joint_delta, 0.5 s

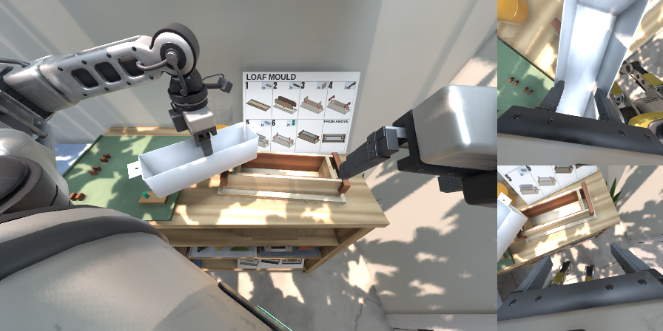R joints -38 147 77 133 -70 68 -104, 313 -57 318, 38 14 -91, 34 -94 0, 110. L joints 78 76 -66 131 -84 101 25, 317 289 200, 0 0 -100, -49 -87 0, 58. Torso joints 459. Base. Head 30 48. Camera 108 40 480, 58 34 -74, 50 -87 0

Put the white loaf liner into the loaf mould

R500499501500501500499500 L524233460338436527396503 B500500500
